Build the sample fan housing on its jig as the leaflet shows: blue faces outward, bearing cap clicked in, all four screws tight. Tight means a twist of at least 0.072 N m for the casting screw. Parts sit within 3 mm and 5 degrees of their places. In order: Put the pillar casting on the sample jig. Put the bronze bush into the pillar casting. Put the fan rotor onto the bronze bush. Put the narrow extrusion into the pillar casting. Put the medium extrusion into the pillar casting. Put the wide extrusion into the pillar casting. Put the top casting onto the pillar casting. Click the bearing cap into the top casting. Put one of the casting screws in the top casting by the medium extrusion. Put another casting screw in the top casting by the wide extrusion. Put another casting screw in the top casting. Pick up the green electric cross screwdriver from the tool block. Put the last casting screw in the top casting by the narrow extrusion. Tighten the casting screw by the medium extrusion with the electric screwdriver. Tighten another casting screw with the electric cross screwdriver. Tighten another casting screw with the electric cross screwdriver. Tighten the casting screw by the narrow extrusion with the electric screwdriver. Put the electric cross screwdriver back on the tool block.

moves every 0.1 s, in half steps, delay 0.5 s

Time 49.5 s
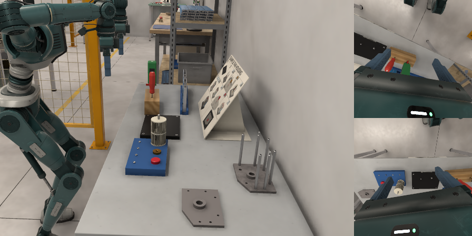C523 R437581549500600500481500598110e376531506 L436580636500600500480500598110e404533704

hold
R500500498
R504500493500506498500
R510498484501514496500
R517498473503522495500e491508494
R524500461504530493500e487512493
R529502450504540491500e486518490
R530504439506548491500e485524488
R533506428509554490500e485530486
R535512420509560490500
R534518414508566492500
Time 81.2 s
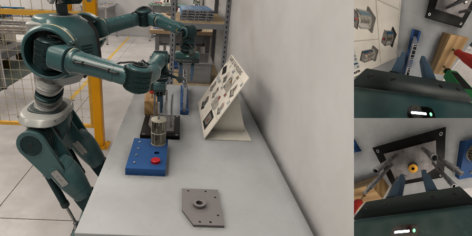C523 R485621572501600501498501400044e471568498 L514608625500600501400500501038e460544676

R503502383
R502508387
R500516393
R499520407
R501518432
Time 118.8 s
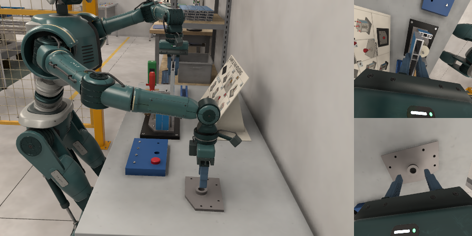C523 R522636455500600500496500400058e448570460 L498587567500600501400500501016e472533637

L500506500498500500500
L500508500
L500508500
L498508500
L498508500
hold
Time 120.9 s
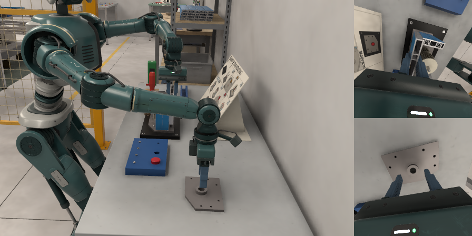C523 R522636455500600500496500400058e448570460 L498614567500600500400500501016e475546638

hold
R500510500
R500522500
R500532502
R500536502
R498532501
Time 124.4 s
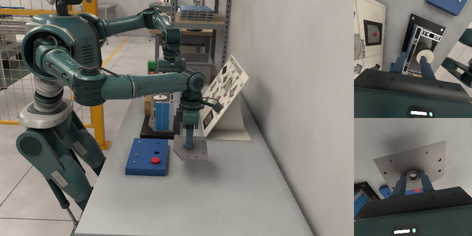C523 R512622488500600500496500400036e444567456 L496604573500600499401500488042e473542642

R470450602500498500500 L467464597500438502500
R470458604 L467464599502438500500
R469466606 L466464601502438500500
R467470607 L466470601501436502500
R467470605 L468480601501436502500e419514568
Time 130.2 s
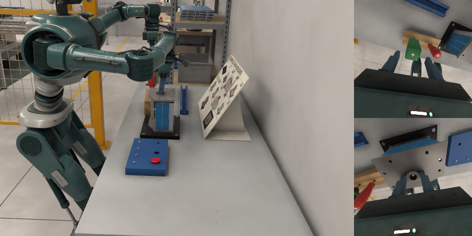C523 R486608572487599500498500400036e472563501 L473588641500600500507500400066e427541701

R500498500
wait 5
R500500500500500500514
hold
hold
hold
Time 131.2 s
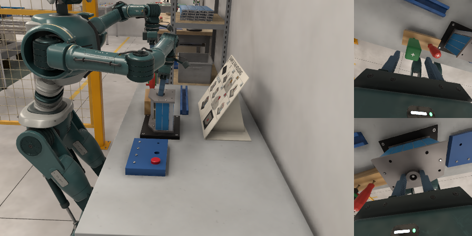C523 R486609572487599500498500400036e472563501 L473588641500600500507500400066e427541701

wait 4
R499492498
R501476496
R502462478500500498505
R500458451
R499466421499500498500e477462428
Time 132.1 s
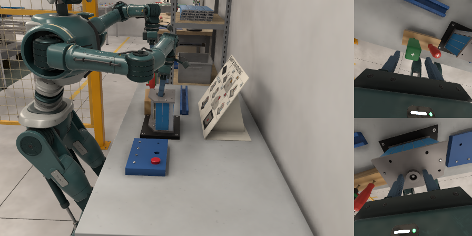C523 R486609572487599500498500400050e472563501 L472588641500600500507500400066e428541701

R502482403499500496500e468466414
R501504397499500496500
R498526396499500496500
R497538398499500496503
R498540402499500496500
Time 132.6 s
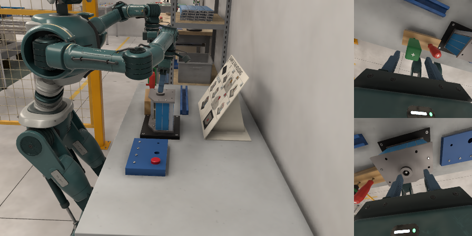C523 R486601562488599500498500400055e470558492 L473588642500600500507500400066e427541701

R499544405499500496494
R501550407
R501554407501500496500
R499556407499500496500
R497556406499500496500
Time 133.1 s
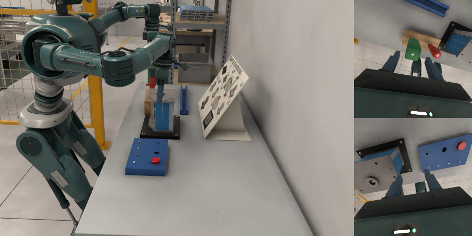C523 R486606538493600500498500400058e460558473 L472588641500600500507500400066e427542701

R496554408499500496500
R498552411499500496500
R497552415499500496500
R498546427
R497532448501500496500
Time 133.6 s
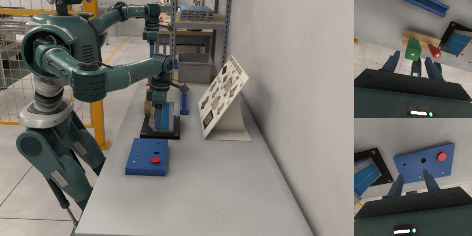C523 R486621510496600500499500400052e440565453 L472588641500600500507500400066e427542701

R500516469
R499506487
hold
hold
hold
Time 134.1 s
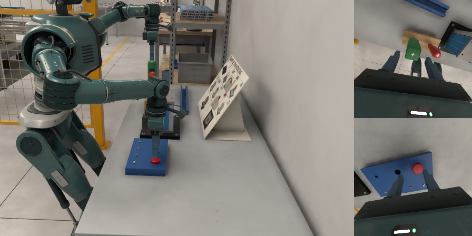C523 R485634490500600500499500400052e426567446 L472588641500600500507500400066e427542701

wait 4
R506510501
R508522502
R506528501
R502526499500502500500
R499516498
hold
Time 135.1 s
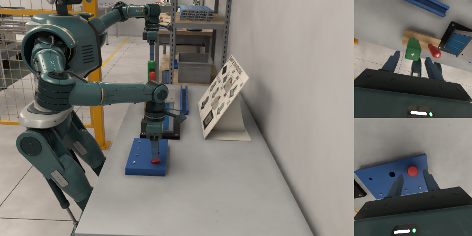C523 R485635488500600500499500400052e426567445 L472588641500600500507500400066e428542701

R500500500
R500500502500500500460
R500500500500500500460
R500500500500500500460
hold
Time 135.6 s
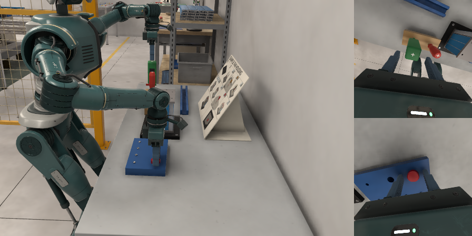C523 R486640489500600500498500400052e427569446 L472588641500600500507500400066e428542701

hold
hold
R500500500500500500460
R500500500500500500460
hold
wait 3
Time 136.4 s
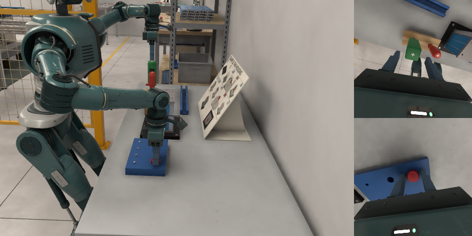C523 R486640489500600500498500400037e427569446 L472588642500600500507500400066e428542701

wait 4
R500488500
R498472501
R499454510
R500442525
R499440551
R500442574
R501442587e557486529
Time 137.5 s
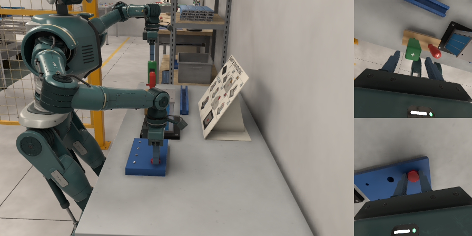C523 R486638489500600500498500400030e426568446 L473588641500600500507500400066e428542701

R499442593
R499444595
R499446593
R502444591
R502444589
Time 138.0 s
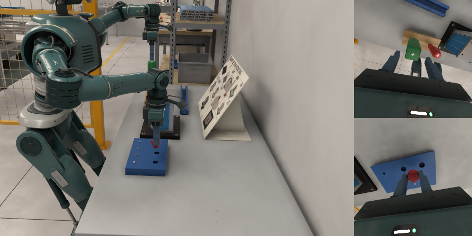C523 R486625499501600500498500400030e431566448 L472588641500600500507500400066e428542701

R500444591
R497446592e559468569 Le500502500
R499448593
R499454595
R500470599
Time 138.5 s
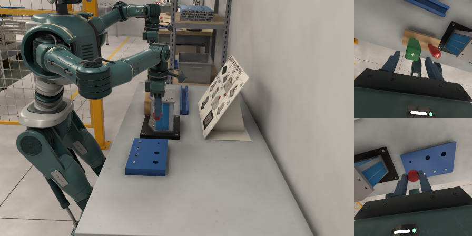C523 R486610523500600500498500400030e448562459 L472588641500600500507500400066e428541701

R499492603
R500516599
R498532588
R498536557
R501534527
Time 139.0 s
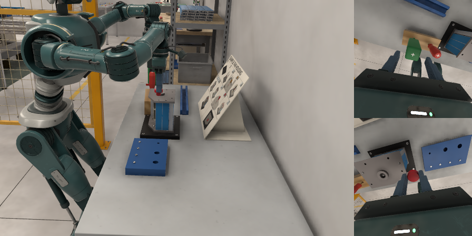C523 R485596548500600500498500400030e463555478 L472588641500600500507500400066e428541701

R502522507
hold
hold
hold
R502500499
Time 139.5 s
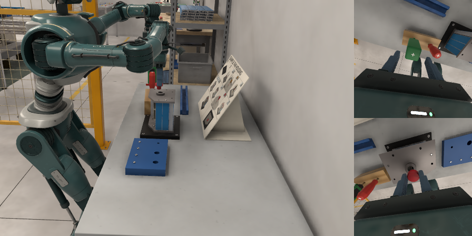C523 R485600572500600500498500400030e472556499 L473588642500600500507500400066e428541701

R507502498
R509506498
R509510498
R504510499
R502512499
R502516499
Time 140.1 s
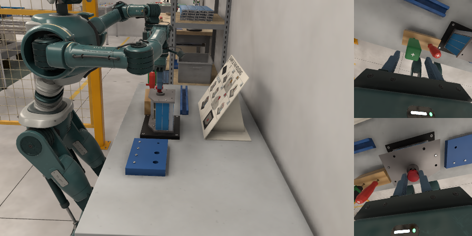C523 R485602572500600500498500400030e472557499 L472588641500600500507500400066e428541701

R502514499
R502512499
R504512499
R504512499
R504512499498500500500
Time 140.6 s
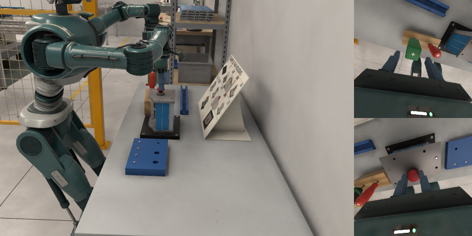C523 R486604572500600500498500400030e472558499 L472588642500600500507500400066e427541701

hold
hold
R502502500500500500500
hold
hold
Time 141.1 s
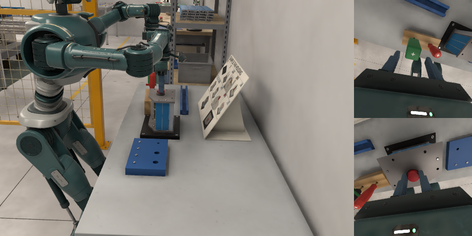C523 R486606572500600500498500400030e472559499 L472588642500600500507500400066e428541701

hold
R500500500
hold
hold
hold
R500500500500500500516
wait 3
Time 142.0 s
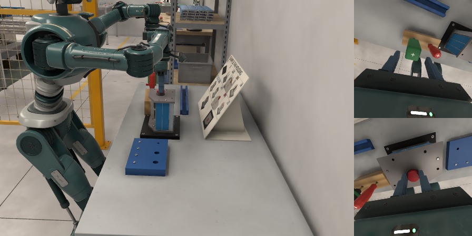C523 R486606572499600500498500400030e472559499 L472588642500600500507500400066e428541701

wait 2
R500498500
R502486499498500500500
R502472492
R493460471
R483456444500500500476
R473466419
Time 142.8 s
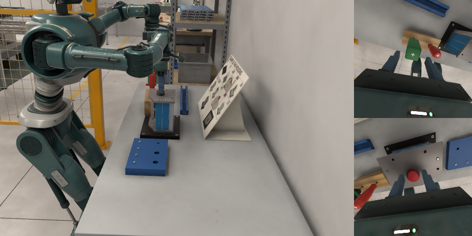C523 R486606572499600500498500400046e472559499 L472588641500600500507500400066e428541701

R466486405
R463512402
R463532404
R466544405
R469550410
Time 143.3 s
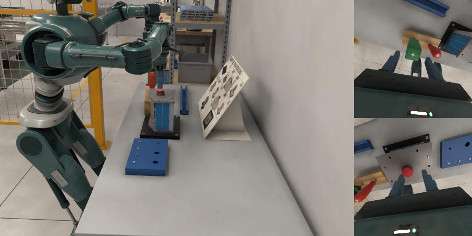C523 R485598566500600500498500400044e470555494 L473588642500600500507500400066e428541701

R472554416
R473560429
R481576452
R490590475
R497596487
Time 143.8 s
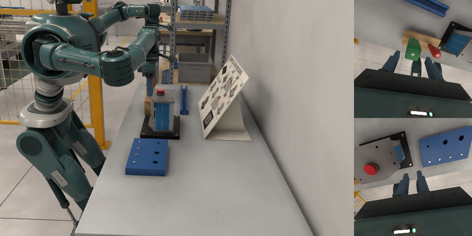C523 R476602541500600500498500400022e458559469 L472588642500600500507500400066e427541701

R498592491
R498572493e492522498
R499546496
R500520498
R500506502
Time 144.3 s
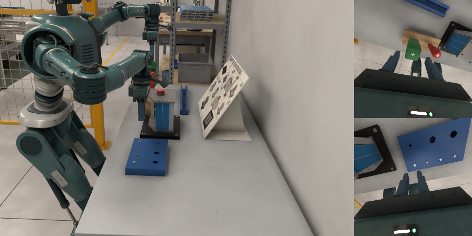C523 R470621525500600500498500400022e443567455 L472588641500600500507500400066e427541701

hold
R500500500
R500502500
R496510501500498498500
R493518502
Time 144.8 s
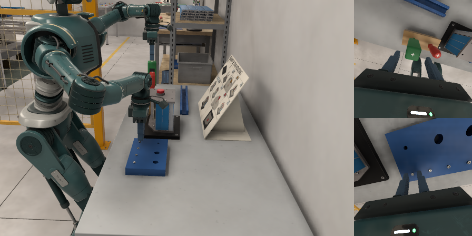C523 R470637523500600500498500400022e441573455 L472588642500600500507500400066e428541701

R495522503
R498520501
R500512500
hold
R500502500500500500478
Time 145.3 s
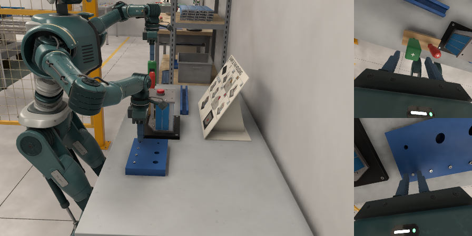C523 R469639524501600500499500400022e441574455 L472588642500600500507500400066e428541701

hold
hold
hold
hold
hold
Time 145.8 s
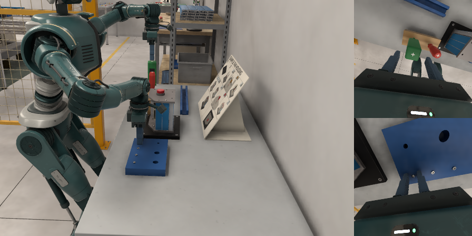C523 R469641524501600500499500400022e441575455 L472588642500600500507500400066e428541701

R498488500
R498470500
R500446506
R503428513
R503412519
R504404526e529460516
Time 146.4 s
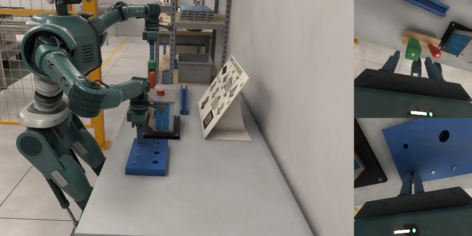C523 R469641524501600500499500400008e441575455 L472588642500600500507500400066e428541701

R505408536e539460526
R509418548e548464539
R512434567e560472557
R515448586e570476575
R516460601e572476591
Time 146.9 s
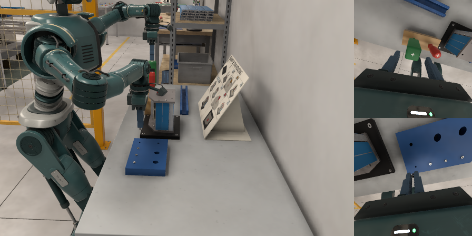C523 R469623527501600500499500400008e443570456 L472588641500600500507500400066e428541701

R516466607
R516470607
R517474605
R517484605
R517494605
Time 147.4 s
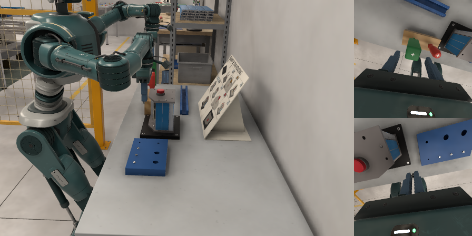C523 R472605544501600500499500400008e457561469 L472588641500600500507500400066e428541701

R515514597
R514530584
R509538556
R505536528
R504524509
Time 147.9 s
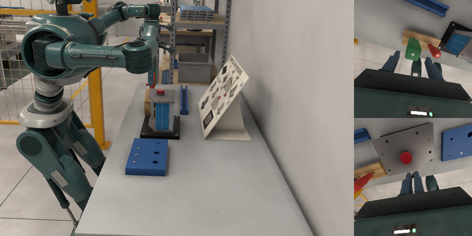C523 R477598576500600499499499400008e472555502 L473588641500600500507500400066e428541701

R502508500502500500500
hold
R500500500
hold
R502504500
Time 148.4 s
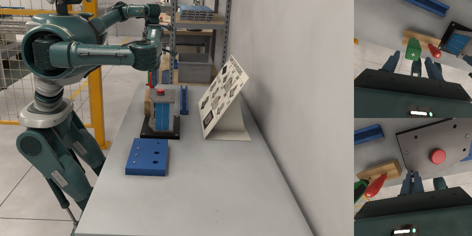C523 R478606589501600500499500400008e474558515 L472588641500600500507500400066e428541701

R504506501
R504506501
R501508502
R501508502
R502508500
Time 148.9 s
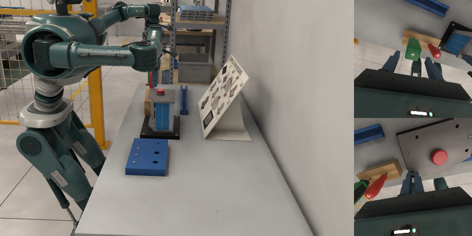C523 R479606589500600500499500400008e474558514 L472588642500600500507500400066e428541701

R500506500
hold
hold
hold
R500500500500500500515
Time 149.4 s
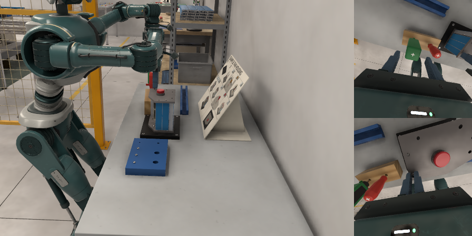C523 R479608589500600500499500400008e474559515 L472588642500600500507500400066e428541701

R500500500500500500512
hold
hold
hold
hold
R500490498
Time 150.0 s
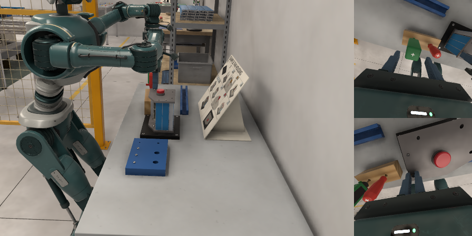C523 R479608589500600500499500400020e474560515 L472588642500600500507500400066e428541701

R500476498
R497462481500500500505
R492456450
R487464420
R486484401500500500497
R485504395
R487518396
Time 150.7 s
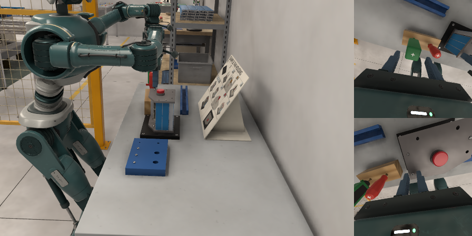C523 R479605589500600500499500400020e474558515 L472588642500600500507500400066e428541701

R487524396
R487526396
R487528396
R488530394
R488540402498502501500
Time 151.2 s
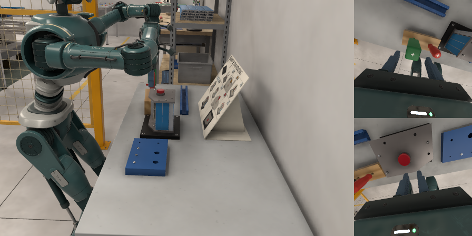C523 R476600566501600501499501400022e471556494 L472588641500600500507500400066e427542701

R489556415
R490572425
R489582429
R488584433
R489580437
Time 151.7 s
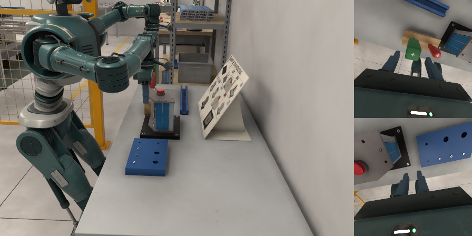C523 R472609535500600501498501400022e453563463 L472588641500600500507500400066e427542701

R492568449
R495550464
R497528481
R500512494
hold
